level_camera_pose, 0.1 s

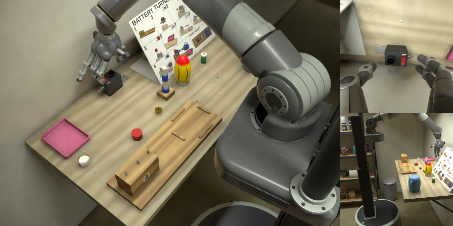R -277 925 1019, -16 98 12, -61 0 -79, 105, tips 0 -66 176, 30 63 178, 0 63 178, -30 124 158. Base. Camera 1056, -2 77 64, 100 3 0
R431731505484598512439500421105t500500500i500500500m500500500r500500500 B500500500

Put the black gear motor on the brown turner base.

R431732505484598513439500421105i500501500m500501500r500501500
